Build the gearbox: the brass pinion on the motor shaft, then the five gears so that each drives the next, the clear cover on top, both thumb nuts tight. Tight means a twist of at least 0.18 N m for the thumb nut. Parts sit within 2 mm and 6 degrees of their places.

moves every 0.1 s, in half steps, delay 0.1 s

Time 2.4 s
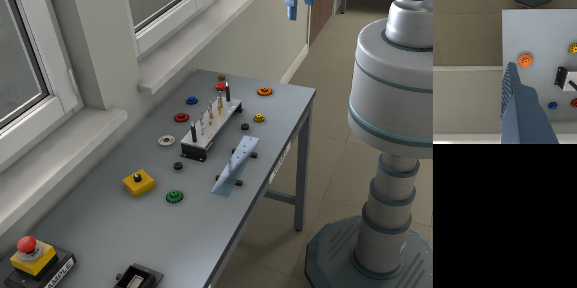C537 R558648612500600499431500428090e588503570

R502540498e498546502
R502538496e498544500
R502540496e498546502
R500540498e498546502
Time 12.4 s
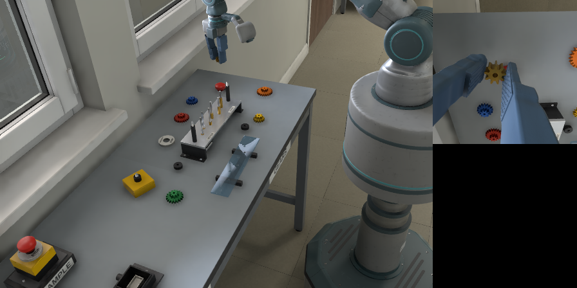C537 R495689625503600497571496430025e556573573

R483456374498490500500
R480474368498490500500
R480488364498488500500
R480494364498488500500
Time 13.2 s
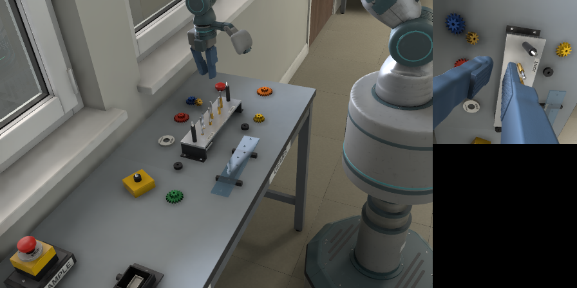C537 R485676571504600498582495443017e555555544

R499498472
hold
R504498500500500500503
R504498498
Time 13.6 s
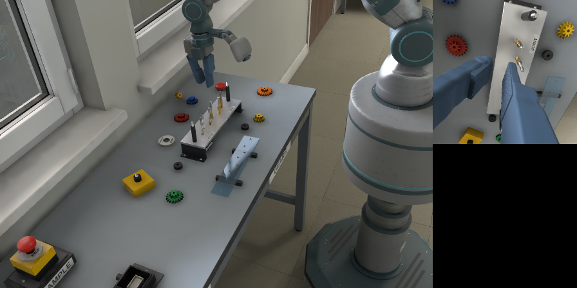C537 R484676561504600498584495446017e554554540

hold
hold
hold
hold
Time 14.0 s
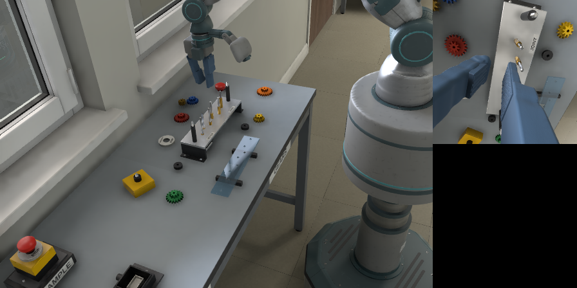C537 R484676561505600498584495446020e554554539

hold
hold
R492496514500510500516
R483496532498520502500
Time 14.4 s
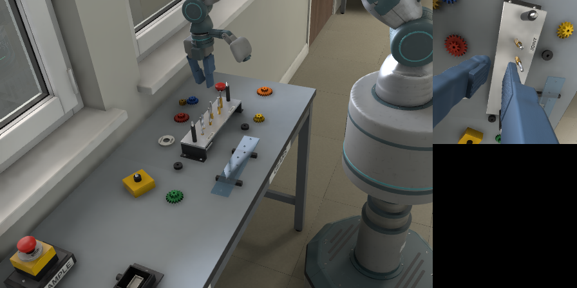C537 R484676561505600498584495446020e554554539

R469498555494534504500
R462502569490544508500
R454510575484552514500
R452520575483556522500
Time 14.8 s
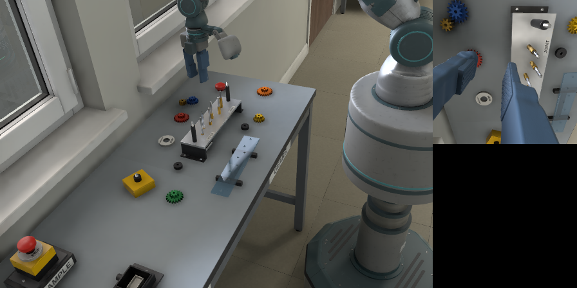C537 R479676569502600495573495432036e551559546

R452530569483558526500
R452540559485558528500
R451554547489558530500
R453564537493556532500
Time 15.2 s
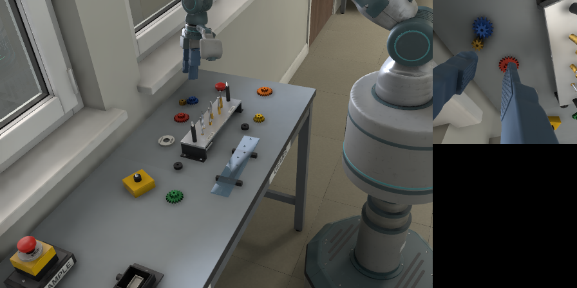C537 R467683585481597485536493407036e550567557

R461572523497542526500
R470570511499524520500
R478556499500510512500
R488538494
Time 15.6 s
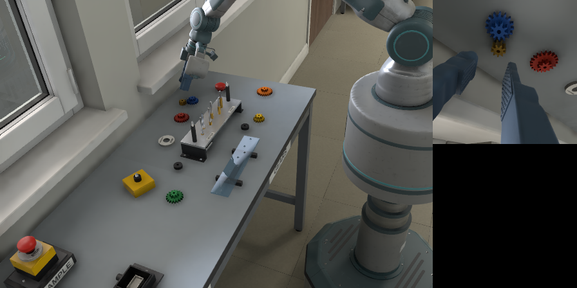C537 R459695591462592490509493401036e546575562

R496518494
hold
R502498500
hold
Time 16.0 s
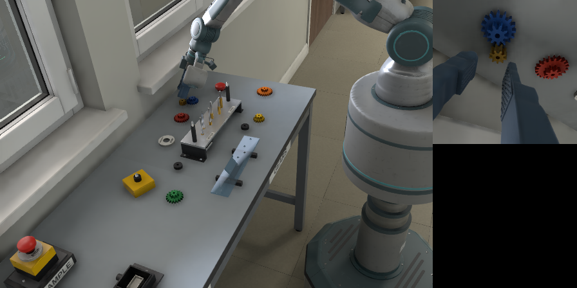C537 R457703590459591491506494400036e544578562

hold
R502502498500498502500
R500506498
R500508496500498500500
R500508496500498500500
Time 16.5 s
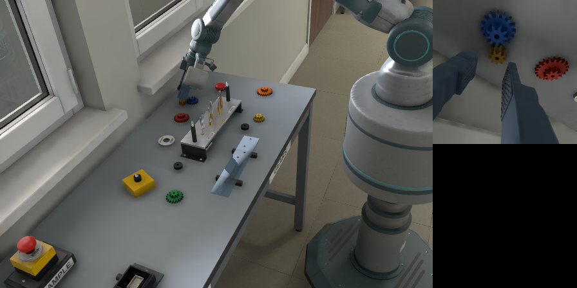C537 R456704590458590491507494400036e544579562

R500508496500496502500
R500508498
R500508498500498500500
R500508498500498500500
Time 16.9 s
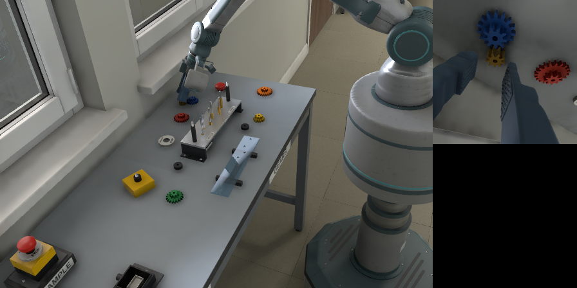C537 R456706589458590490510494401036e543581562

R500508498
R500508500
R498508500
R498506500500500500497
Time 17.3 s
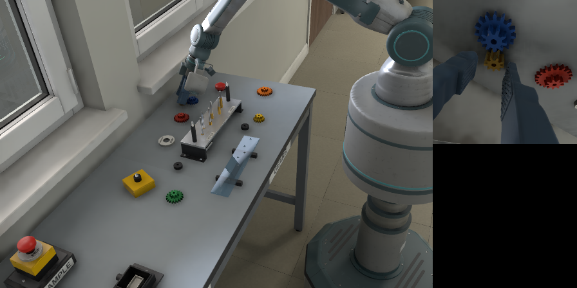C537 R455709589458590490510494401036e542583563

R498506502
R500504502
R502502502
hold
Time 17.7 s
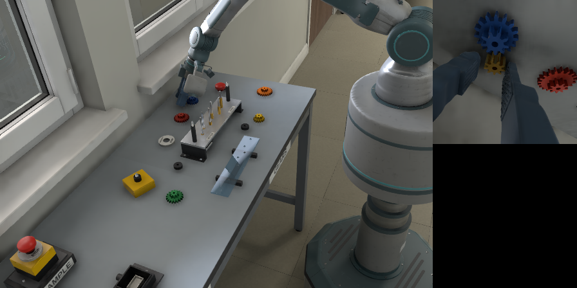C537 R454711589458590490511494401033e541585563

hold
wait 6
R502496502500500500495
R502496504500500500488
hold
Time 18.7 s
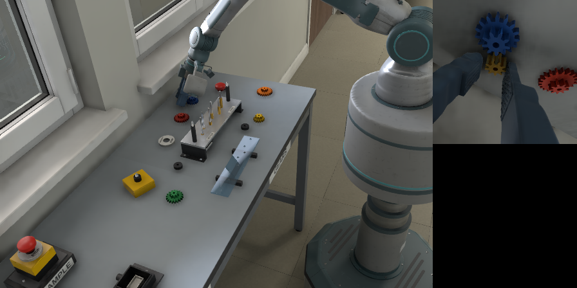C537 R454711590458590490510494401026e541585563

hold
hold
R502496500500500502494
hold
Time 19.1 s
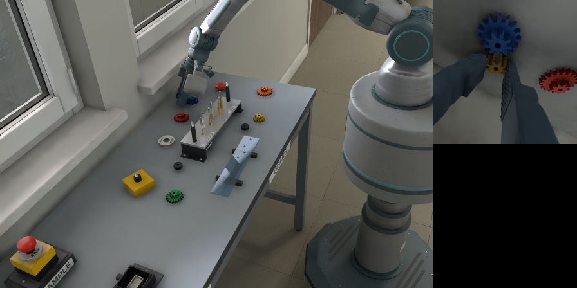C537 R454711590458590490510494401025e541585563

hold
R504492500
R504486500
R504478500
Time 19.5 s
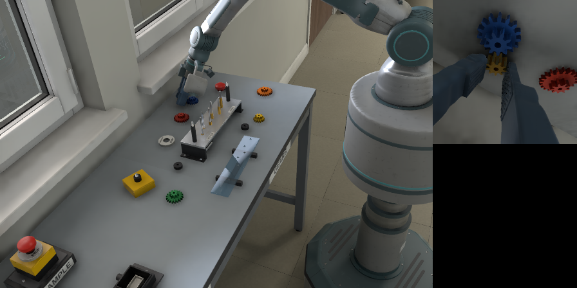C537 R454710590458590490511494401025e542585563

R504472500
R508470506500504500500
R514470516500508500500
R529476531500514500500
